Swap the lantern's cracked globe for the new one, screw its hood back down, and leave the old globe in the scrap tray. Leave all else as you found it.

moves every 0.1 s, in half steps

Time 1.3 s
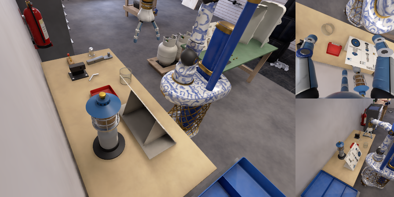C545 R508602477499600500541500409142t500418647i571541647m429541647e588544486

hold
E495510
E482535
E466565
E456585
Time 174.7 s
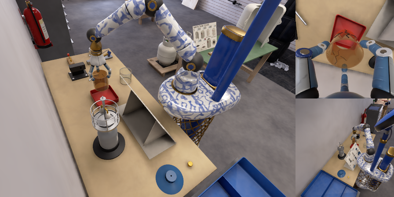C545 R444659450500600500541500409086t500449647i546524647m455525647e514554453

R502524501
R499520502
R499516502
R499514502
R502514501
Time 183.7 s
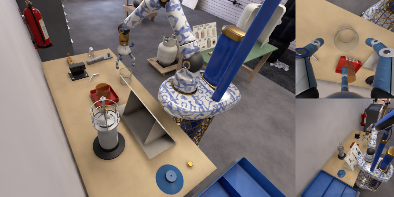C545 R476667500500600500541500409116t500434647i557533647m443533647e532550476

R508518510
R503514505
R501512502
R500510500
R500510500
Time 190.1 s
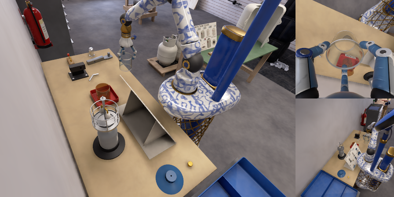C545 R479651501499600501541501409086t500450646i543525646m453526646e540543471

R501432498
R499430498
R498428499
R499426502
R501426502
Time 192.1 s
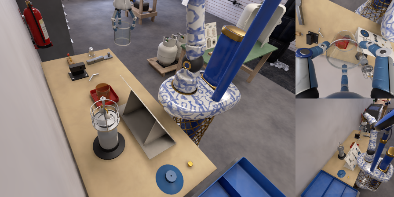C545 R476589471499600501541501409086t500450646i544524646m453526646e554530446

R494492426
R496492426
R495492428
R494494426
R492494423
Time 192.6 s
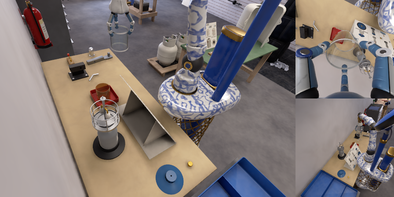C545 R475587451499600501541501409086t500450646i544524646m453526646e556529441

R492492425
R493492429
R493494429
R493496428
R495496428
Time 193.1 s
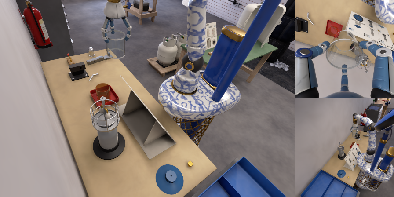C545 R473586431499600501541501409086t500450646i544524646m453526646e554529438

R497494429
R495492428
R493494428m516488498
R495494428
R497492429e474508497
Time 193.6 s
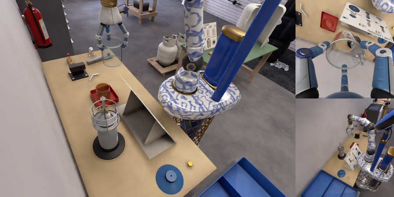C545 R471584412500600501541501409086t500450646i543524646m453526646e548530436

R495494428
R493496428
R495496428
R496494431
R497496435
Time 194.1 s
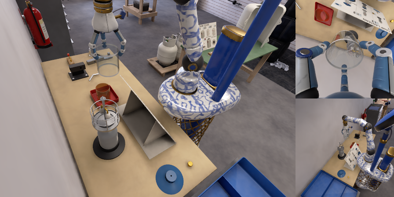C545 R470583392500600501541501409086t500450646i543524646m453525646e539533432

R496500439
R497500443
R498498448
R499498452
R500498456
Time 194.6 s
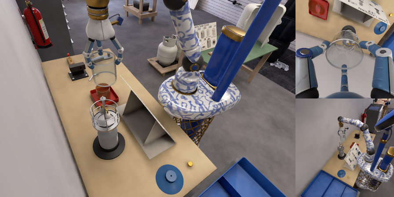C545 R470583377500600501541501409086t500450646i543524646m453525646e532538426

R499498460
R498498462
R497500466
R498500468
R499498473
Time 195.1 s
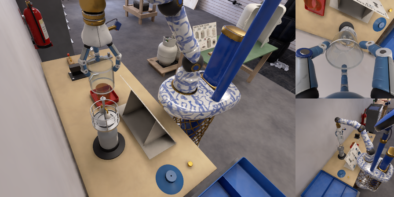C545 R469583367500600501541501409086t500450646i543524646m453525646e527541419

R500500477
R501498482
R500498485
R499500487
R499502489
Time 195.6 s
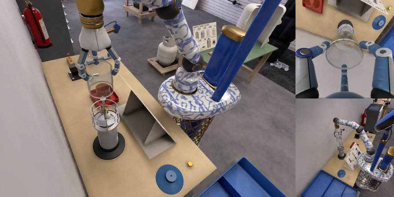C545 R469583362500600501541501409086t500450646i543524646m453525646e525544416

R500504492
R500508494
R501510496
R501510498
R500510500i484490498m517490498
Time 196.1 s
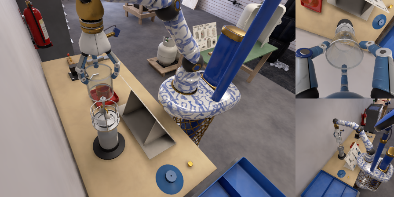C545 R469585361499600501541501409086t500450646i543524646m453525646e525544415

R500508500
R502504501
hold
hold
hold
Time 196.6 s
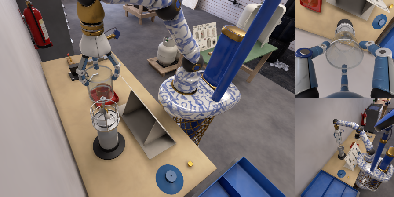C545 R469587361499600501541501409086t500450646i543524646m453526646e525544416

R500504500
R500510500
R502514501
R501516502
R501520502
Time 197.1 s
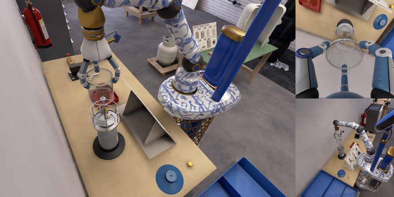C545 R469591361499600501541501409086t500450646i543524646m453526646e525543417

R499526502
R500530500
R500530500498500499500
R500530500
R499530502
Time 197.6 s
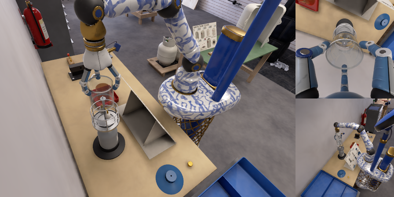C545 R469599361500600500541500409086t500450646i543524646m453526646e525543419

R499528502
R499524502
R499518502
R500512500499500502500
R501510498
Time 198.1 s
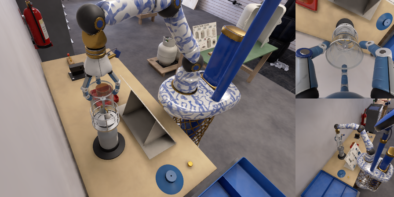C545 R469605361499600500541500409086t500450646i543524646m453526646e525542420

R502508501
R500508500
R500508500
hold
hold
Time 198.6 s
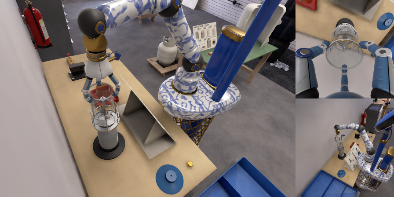C545 R469607361499600500541500409086t500450646i543524646m453526646e525542420

hold
hold
R500500500e494504507
R502504501e494502507
R501508502
R503508503
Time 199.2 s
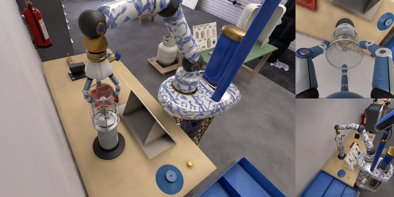C545 R469608361499600500541500409086t500450646i543524646m453526646e525543421

R503510503
R501510502
R501510502
R502510501m517488498
R502508501
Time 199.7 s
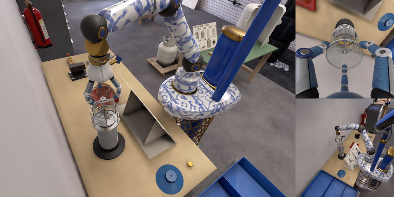C545 R470611361499600500541500409086t500450646i543524646m453526646e525542421

R500508500
R500510500
R500510500
R500510500
R500510500
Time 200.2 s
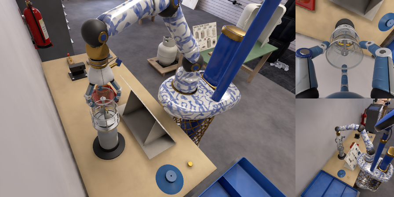C545 R470614361499600500541500409086t500450646i543524646m453526646e524543421

R499510502
R499510502
R500510500
R502510501
R502510501
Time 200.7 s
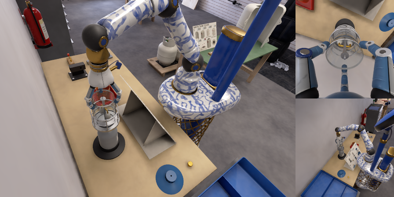C545 R470617361499600500541500409086t500450646i543524646m453526646e524543421

R500510500
R501512498
R500510500
R502510501
R502510501
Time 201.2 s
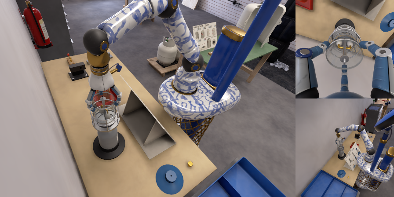C545 R470621361499600500541500409086t500450646i543524646m453526646e523544421

R500508500t499514498i485491498
R499506502
R499508502
R499508502
R500504500
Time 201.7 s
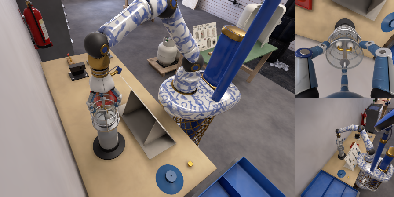C545 R470623361499600500541500409086t500450646i543524646m453526646e523544421

hold
hold
R500500500
R500502500
R500502500
R500502500
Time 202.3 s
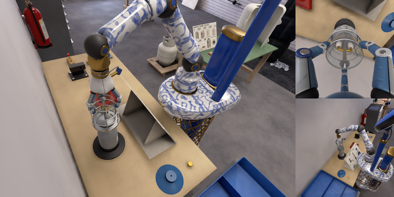C545 R470624361499600500541500409086t500450646i543524646m453526646e522544421

R500502500
R500504500
R502504501
R502504501
R500502500
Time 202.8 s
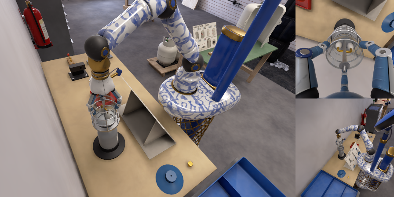C545 R470625361499600500541500409086t500450646i543524646m453526646e522544421

R500502500
R500502500
R500504500
hold
R500502500
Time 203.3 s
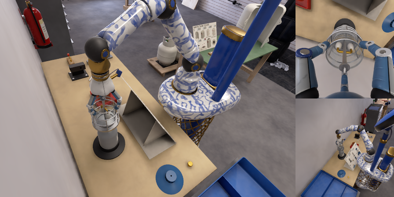C545 R470627361499600500541500409086t500450646i543524646m453526646e522545421

R502502501
R502504501
R500504500
R500504500
R500502500
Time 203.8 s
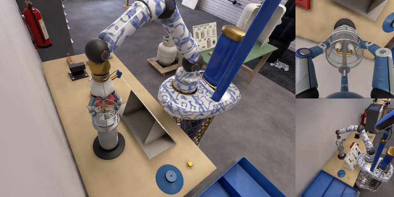C545 R470628361499600500541500409086t500450646i543524646m453526646e522545421

R500502500
R500504500
hold
R499502502
R499502502
